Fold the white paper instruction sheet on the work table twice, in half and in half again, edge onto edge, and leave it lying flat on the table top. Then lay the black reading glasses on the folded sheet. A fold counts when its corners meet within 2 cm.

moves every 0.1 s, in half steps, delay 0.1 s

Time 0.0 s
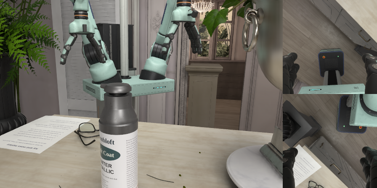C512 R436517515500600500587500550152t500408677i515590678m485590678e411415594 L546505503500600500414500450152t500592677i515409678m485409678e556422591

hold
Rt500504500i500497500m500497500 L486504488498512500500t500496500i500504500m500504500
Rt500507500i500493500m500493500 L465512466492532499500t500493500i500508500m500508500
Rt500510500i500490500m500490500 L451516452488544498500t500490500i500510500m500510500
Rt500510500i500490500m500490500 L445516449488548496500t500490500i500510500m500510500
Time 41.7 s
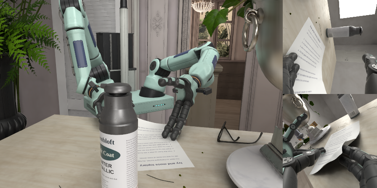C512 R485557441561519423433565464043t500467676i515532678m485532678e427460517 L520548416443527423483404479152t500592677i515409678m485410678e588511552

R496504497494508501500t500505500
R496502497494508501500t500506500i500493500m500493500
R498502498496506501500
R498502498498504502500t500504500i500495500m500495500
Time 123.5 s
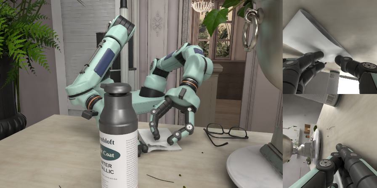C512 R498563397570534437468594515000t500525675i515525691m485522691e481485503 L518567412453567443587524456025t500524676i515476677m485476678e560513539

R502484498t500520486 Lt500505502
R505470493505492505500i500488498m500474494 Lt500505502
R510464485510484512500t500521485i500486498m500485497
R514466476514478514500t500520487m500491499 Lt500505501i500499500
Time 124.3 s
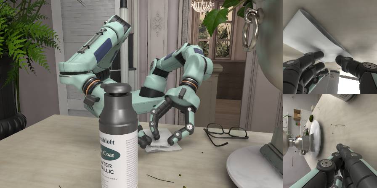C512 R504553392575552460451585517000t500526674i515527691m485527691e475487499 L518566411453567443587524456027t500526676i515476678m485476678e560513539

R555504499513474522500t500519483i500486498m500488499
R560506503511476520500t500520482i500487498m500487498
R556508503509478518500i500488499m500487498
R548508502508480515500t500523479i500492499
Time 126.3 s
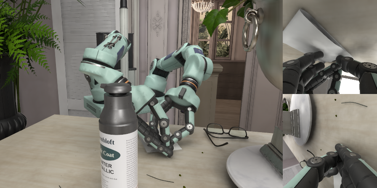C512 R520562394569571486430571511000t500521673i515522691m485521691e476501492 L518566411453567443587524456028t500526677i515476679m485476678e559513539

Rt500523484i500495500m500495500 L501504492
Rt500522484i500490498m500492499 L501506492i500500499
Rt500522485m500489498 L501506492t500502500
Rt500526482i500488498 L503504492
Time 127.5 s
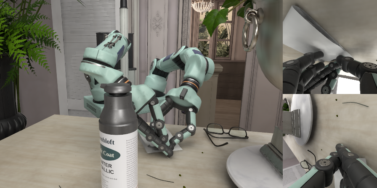C512 R520562394569570485430571511000t500523675i515524691m485523691e476501492 L519566409453567443587524456028t500526676i515476678m485476678e557516538

Rt500519487i500488498m500494500 L498512500t500500501
Rt500518487 L498512498
Rt500519488i500487498m500493499 L499512496
Rm500485497 L497512495
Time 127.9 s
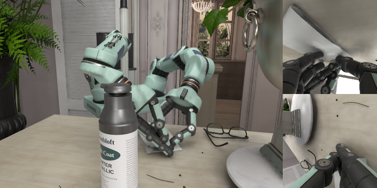C512 R520562394570570485430571511000t500523676i515525691m485524691e476501492 L519567409453567442587523456026t500524676i515476678m485476678e556517537

Rt500520487m500484497 L497512493
Rt500519487m500483496 L497512491t500503501
Rt500520487m500482496 Lt500504501
Rt500520487m500481495 Lt500505502
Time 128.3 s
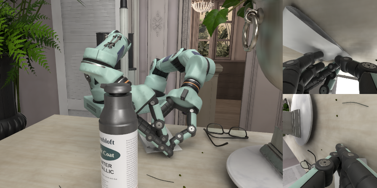C512 R520562394570570485430571511000t500522676i515524691m485523691e476501492 L519567408453567442587523456024t500523676i515476678m485476678e554520536

Rm500480494 L498510498t500506502
Rt500520487m500479494
Rt500520487m500478493 Lt500507502
Rm500487497
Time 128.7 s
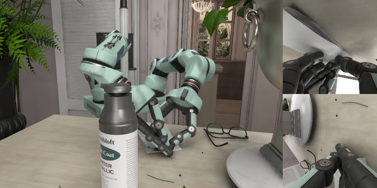C512 R520562394569570485430571511000t500523676i515524691m485521690e476501492 L519567408453567443587524456025t500524676i515476678m485476678e553520536

Rm500489498 Lt500507502
Rt500518487i500488498m500489499 L501512496t500508502
Rm500490499 L501512494
L501512494
Rt500519486m500490499 L501514494t500508502
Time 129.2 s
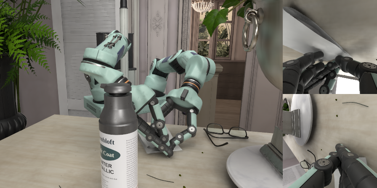C512 R520562394569570485430571511000t500522676i515524691m485523691e476501492 L519567407453567443587524456026t500524676i515476678m485476678e552522536

Rt500521485m500488498 L503514492
Rm500485497 L503512492t500509503
Rm500483497
Rt500522486m500482496 Lt500510503
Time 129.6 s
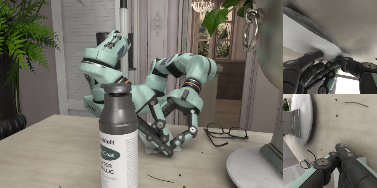C512 R520562394569570485430571511000t500522676i515523691m485522691e476501492 L520567406453567443587524456026t500524676i515476678m485476678e547527534

Rm500485497
Rt500521486m500484496
Rt500519488m500489498
R498504498502502500500t500519487m500493499
R495490493502504500500t500519488 Lt500510503i500500501
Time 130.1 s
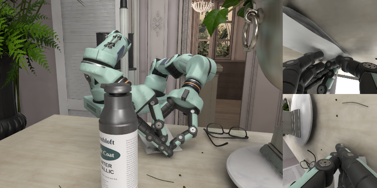C512 R520562394569570485430571511000t500523676i515524691m485522691e476501492 L520567406453567443587524456026t500525676i515476678m485475678e547527534

R485472490500510498500t500519487m500494499
R474456488501522494500t500518487m500492499e509466522
R467454493501530492500e519452533
R460460500500534490500i500487498m500495500 Li500500499
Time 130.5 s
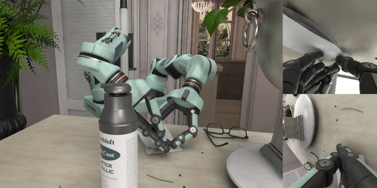C512 R515554392569568476435573521000t500523675i515526691m485524691e477494496 L520566406453567442587524456027t500525677i515476679m485476678e546528534

R458472512496532487500t500518485 Lt500509502
R459486526494528487500t500519484i500485498m500493499
R462496533492524489500t500519484i500488498
R462500539490522486500t500520483i500490499
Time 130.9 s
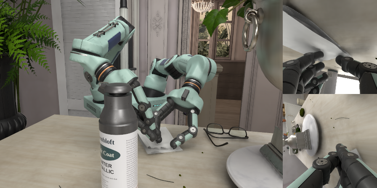C512 R507550395569561460447579530000t500522675i515524691m485525691e482482507 L519566406453567443587524456027t500525676i515476678m485476678e546527534

R457502544490524484500t500525479m500494499
R458504550488524484500t500526477m500495499
R464508561487520482500t500523479i500491499e499460542
R474512573485512477500t500520481i500492499e485466530 Lt500508502
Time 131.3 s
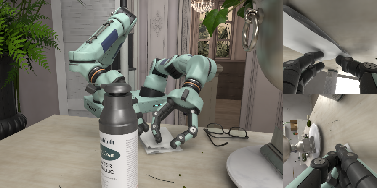C512 R498549405567548444462588530000t500522675i515524691m485525691e482472516 L519566406452567443587524456027t500526676i515476678m485476678e546527534

R490516588482500475500t500525476i500492499e468470513
R507520594482488475500t500524478
R521522588481480477500t500521480
R532520570485474479500t500524477
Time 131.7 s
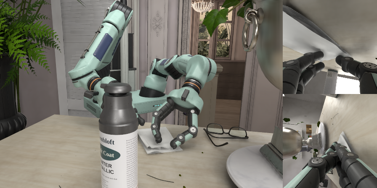C512 R497552424574528439478596518000t500521674i515523691m485524691e474467517 L519566406452567442587524456027t500525676i515476678m485476678e546528534

R547518546490468484500t500521480 Lt500507502
R560516528494464489500t500522479m500497500
R566516520496460489500
R556514517497466491500
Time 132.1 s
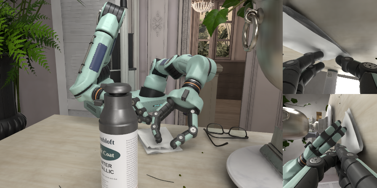C512 R508555434588515456486599507000t500519674i515521691m485522691e470473508 L520567406453567442587524456027t500525676i515476678m485476678e546528534

R531508509499480496500t500522480
Rt500523479
Rt500522480
Rt500523480
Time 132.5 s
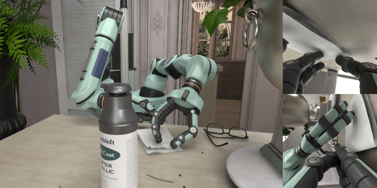C512 R514556436593512467488599504000t500519674i515521691m485522691e469475506 L520567406453567442587524456027t500525676i515476678m485476678e546528534

Rt500522480
Rt500523480
R503502496t500522480
Rt500523480
Lt500507503i500500501
hold
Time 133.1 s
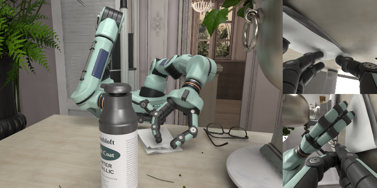C512 R514556436594512467488599504000t500519674i515521691m485522691e470475506 L520567406453567442587524456027t500525676i515476678m485476678e546528534

hold
R506510489
R513516482
R511520483 Li500501499
R506516489 Lt500508502
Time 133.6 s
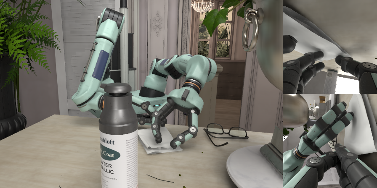C512 R516558434594512467488599504000t500519674i515521691m485522691e471478504 L520566406453567442587524456026t500524677i515476679m485476678e546528534

R502514490
R504510488t500523481e509514493
R502510488t500523480
R502508488t500524482i500494499m500497500
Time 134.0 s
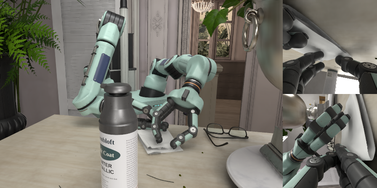C512 R516561431594512467488599504000t500519674i515521691m485522691e472481502 L520566406453567442587524456026t500525677i515476678m485476678e546528534

R502508488t500525482i500493499
R502506488t500524483i500492499m500496499 Li500499500
R501504492t500523483m500494499 Lt500508501
Rt500525482i500488498m500493499
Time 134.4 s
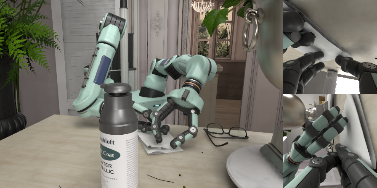C512 R516562429594512467488599504000t500522674i515524691m485523691e472483501 L520567406453567442587524456026t500525676i515476678m485476678e546528534

Rt500527481i500486498m500492499
Rt500523484i500484497m500490499 Lt500508502
Rt500520486i500481496m500486498
Rt500519486i500479495m500482497 Lt500505502m500501500
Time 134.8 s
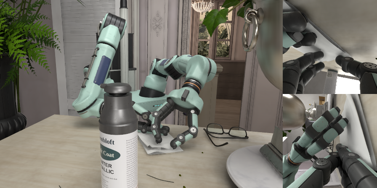C512 R516562429594512467488599504000t500524675i515524691m485526692e472483501 L519567406453567442587524456027t500525676i515476678m485476678e546528534

Ri500479495m500483497 Lt500499500i500502499m500503499
Rt500520487m500488498 Lt500496499i500504499m500505498
Rt500521486i500477494m500490498 Li500505499
R500502500t500521486i500476493
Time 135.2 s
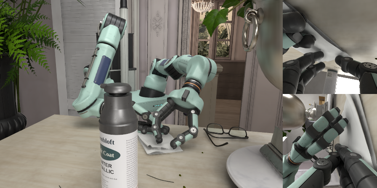C512 R517562429594513467488599504000t500523676i515521691m485525691e472482501 L520567406453567442587523456022t500523675i515477677m485479677e546528534

Rt500518488i500475493m500488498 Li500503499m500501500
Rt500519488i500474493m500486498 Lt500501501i500501500m500500501
Ri500473492m500484497 Lm500499501
Ri500472492m500483496 Lt500502501
R500500500t500518488i500471492m500481496 L500508502
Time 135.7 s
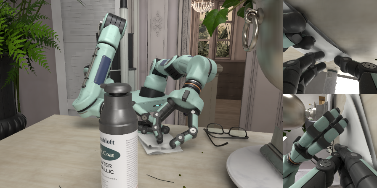C512 R517562429594513467488599504000t500523676i515520690m485526691e472482501 L520567406452567442587524456020t500521675i515478677m485480677e546528534

R498486502t500519488i500470491m500483497 L499488504
R493468505500504500500i500469491m500488498 L499466504500500500500t500503501
R477462506502512502500i500474493m500489498 L499464504i500500501m500499501
R458468508501520504500t500518488i500487497m500490499 L499482504t500502501i500497501m500496501e498498498
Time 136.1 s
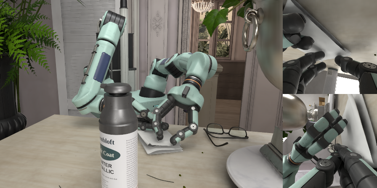C512 R514557430592514463487599505000t500523676i515520690m485526691e472477505 L520562406452567443587524456022t500524676i515479677m485479678e547524535

R443478503503528507500t500519488i500490498 Le495510495
R445484500505528507500i500490499
R471490502503516505500t500517488i500489499
Rt500516488i500489498m500490499
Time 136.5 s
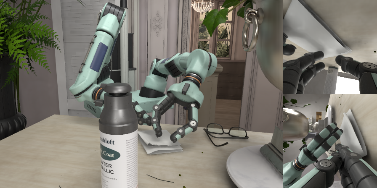C512 R504554430584519449484598510000t500524675i515525691m485526692e471470512 L520562407452567443587524456027t500525677i515476678m485476678e547525535

R500502498t500517487i500491499
Rt500517485i500492499m500491499
Rt500519484m500492499 L500498500
Rt500519484i500493499
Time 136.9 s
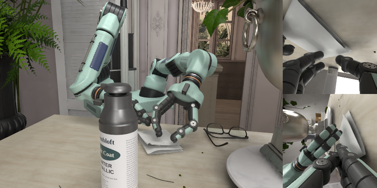C512 R504554430584519449484598510000t500523675i515525691m485525691e471470512 L520562406452567443587524456027t500525677i515476678m485476678e547525535

Rt500520482m500493499
R498498498500502500500t500523479i500494499 L502500500
R490494488503508505500t500525476m500494499 L509498497496496499500
R481490477505514509500t500524478 L510496498494494499500
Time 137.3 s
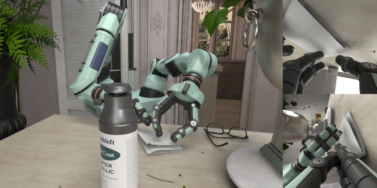C512 R502553428581521446483598512000t500521674i515524691m485524691e472469513 L520562406454566441587523457027t500525677i515476678m485476678e550523535

R478488474507516509500t500525477i500495500 L509488507490494500500
R476486460508518511500t500522480m500495500 L506488511488494502500
R476484435514518516500t500522479 L510486512486494502500
R482484418517514521500t500523478 L513484510486492502500
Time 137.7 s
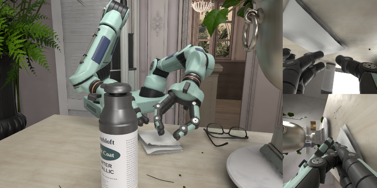C512 R497550417572533439475594522000t500522673i515522691m485523691e476467518 L523559408456560433589520460027t500525677i515476678m485476678e565513541

R488486407517508523500t500524478 L515484508484490501500
R502488411513498520500t500523479i500497500e519538471 L509490507488492502500
R516496424510484514500e498546449 L505496505494498501500
R524502435507474509500e479552438
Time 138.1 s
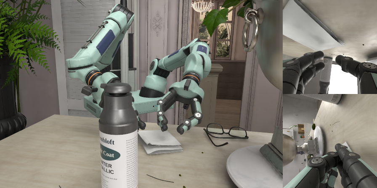C512 R498549401570546445463589528000t500522673i515523691m485523691e479474512 L524557409459555427591518462027t500525677i515476678m485476678e572507545

R525504443505472507500
R526504451503470507500
R527504458501470504500
R526506464502472502500
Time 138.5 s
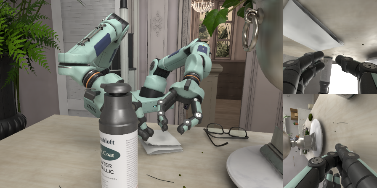C512 R504550391577552463453586522000t500522673i515523691m485523691e472486498 L524557409459554427591518462027t500525677i515476678m485476678e572507545

R528510474500470502500
R532514487498468500500
R533518497496466497500
R530518503495470495500
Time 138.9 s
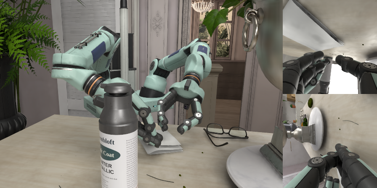C512 R511553388583552482448585510000t500522673i515523691m485523691e463501488 L524557409459554427591518462027t500525677i515476678m485476678e572507545

R526516502497474495500
R522510503497478495500
R510506502
hold
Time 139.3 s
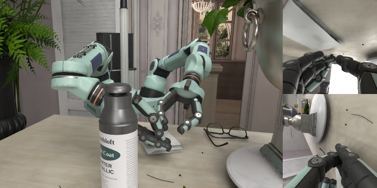C512 R515555388586550493450586500000t500522673i515523691m485523691e458513482 L524557408459555427591518462027t500525677i515476678m485476678e572507545

L500498502
hold
hold
hold
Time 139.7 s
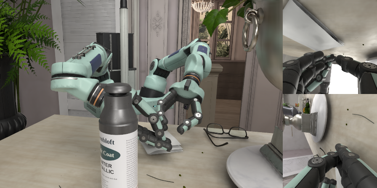C512 R515555389586550493450587500000t500522673i515523691m485523691e458513482 L524557409459555427591518462027t500525677i515476678m485476678e572507545

R500498502
Rm500497500
hold
hold
Rt500524479 L491510493
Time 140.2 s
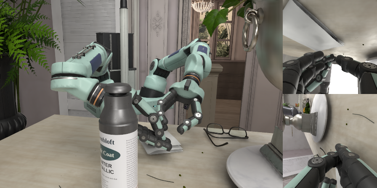C512 R515555389586550493450587500000t500521673i515523691m485524691e458512482 L524557409459555427591518462027t500525677i515476678m485476678e572507545

R500502502t500523479 L482520485
R497514506t500524479 L482526485
R496526512t500523479 L491524491
R498526512t500524479 L496520497
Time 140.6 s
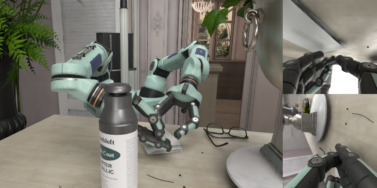C512 R515557390586550493450587500000t500522673i515523691m485524691e459511483 L521561406458555427591518462027t500525677i515476678m485476678e569512543

R499522506t500523479 L498520500
R498518502t500524479 L500520500
R500516502t500524480m500495499 L500518500
Rt500525481i500495499m500494499 L500512500
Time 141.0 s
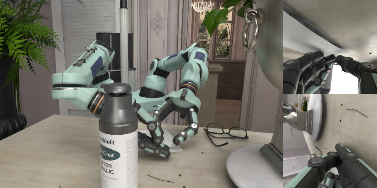C512 R515562391586550493450587500000t500521673i515523691m485524691e460511483 L521565406459555427591518462027t500525677i515476678m485476678e569514542

Rt500525482m500494499
R500504500t500526481i500495499
Rt500527480m500492499 L500500500
Rt500523483m500489498
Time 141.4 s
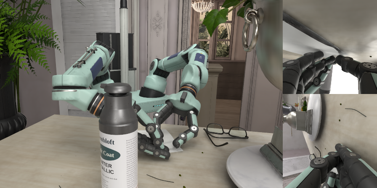C512 R515562391587550493450587500000t500523674i515523691m485525691e460511483 L521566406459554427591518462027t500525677i515476678m485476678e569514542

Rt500521485m500487498
Rt500521485m500486498 L500502498498500498500
L501502496
Rt500521486m500485497 L501502494
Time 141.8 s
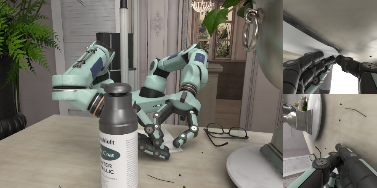C512 R515562391587550493450587500000t500524675i515524691m485525691e460511483 L521566406459554427591517462027t500525677i515476678m485476678e569514542

Rt500520487i500489498m500483496 L501502494
Rm500482496 L501500492
Rt500517488m500482496 L501500492
Rt500516489i500487498m500480495 L501500492
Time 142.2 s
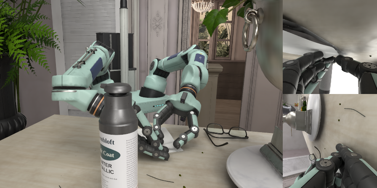C512 R515562391586550493450587500000t500525674i515525691m485524691e460511483 L521567404459554427591517462027t500525677i515475678m485476678e568516541

Rt500517489m500479494 L501500494500500500500i500501499
Rm500478494 Li500502499
Ri500488498m500476494
Rt500516490m500474493 Li500501500
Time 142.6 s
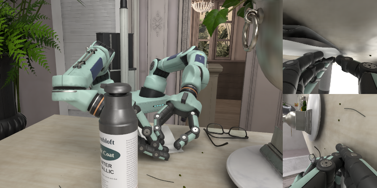C512 R515562391586550493450587500000t500525674i515524691m485522690e460511483 L521567403459554427591517462027t500525677i515476678m485476678e567516541

Rm500473493
R500502500m500472493 L500502498
R500504500m500471492 L501502496
Ri500487498m500470492 L501502496
Rm500469492 L501502494
Rt500517489m500468491 L501500494
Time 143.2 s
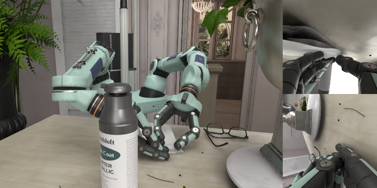C512 R515563391586550493450587500000t500525675i515524691m485522690e460511483 L521567403459554427591517461027t500525677i515476678m485476678e566517540

Ri500488498m500468491 L501500494i500501501
Rt500517489i500489498m500467491
Rm500465490 L500502498
R502502500i500488498m500464490 L500502498
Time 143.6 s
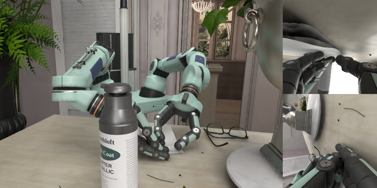C512 R514563391586550493450587500000t500525675i515523691m485522691e460512483 L522566402459554427591517461027t500525677i515476679m485476678e566518540

Rm500462488
R502500500m500459487
R499488494502502500500m500458487
R496472489502506500500m500457486 L500504498
R483460489502518502500m500473493 Li500500499
